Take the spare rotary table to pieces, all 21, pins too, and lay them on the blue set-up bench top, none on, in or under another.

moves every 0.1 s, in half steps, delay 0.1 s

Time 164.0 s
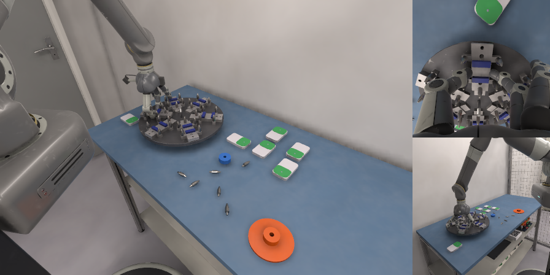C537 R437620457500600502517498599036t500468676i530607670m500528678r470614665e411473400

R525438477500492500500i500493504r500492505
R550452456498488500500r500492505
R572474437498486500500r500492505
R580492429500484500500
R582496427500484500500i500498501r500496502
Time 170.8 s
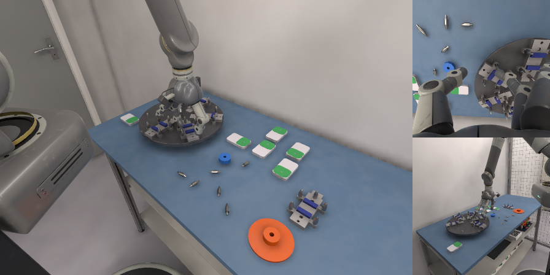C537 R473608410500600500424500565061t500457676i530625657m500542678r470622659e445451374

R414498563
R418498561500498500500
R426500557
R442502544500498502500
R459500531
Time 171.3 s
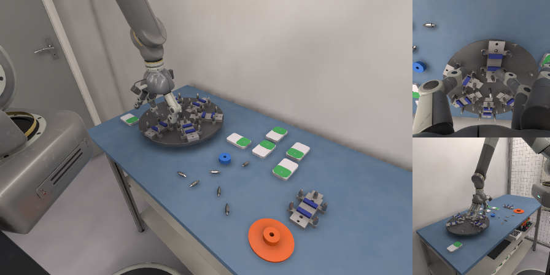C537 R453607426501600500424501565061t500457676i530625657m500542678r470622659e432452381

R479498517
R492500504
hold
hold
hold
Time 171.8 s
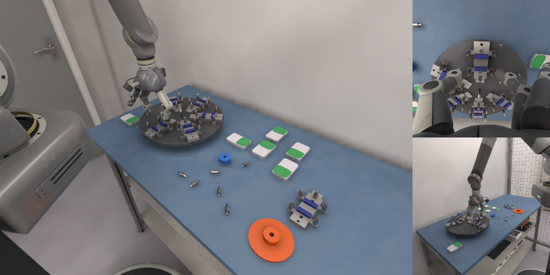C537 R447608430500600500423500564061t500457676i530625657m500542678r470622659e429453383

hold
R500520500t500505500m500495500r500502498
R502542500
R502552500t500505500m500495500
R500550502t500505500m500495500
